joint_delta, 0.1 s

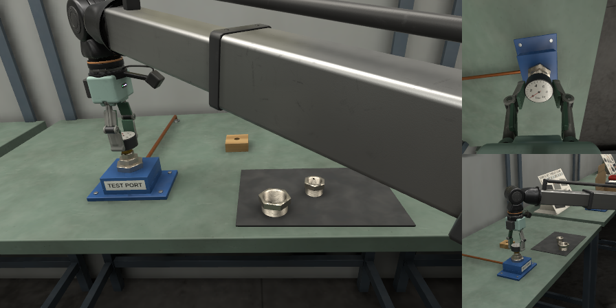R joints 41 99 219 219 0 -99 144, 715 -586 117, 0 0 -100, 9 100 0, 48. Torso joints 565. Base. Camera 443 -16 354, 8 -89 -44, -100 -6 -6

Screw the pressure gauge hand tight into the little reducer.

R500500500500500500510516 B500500500
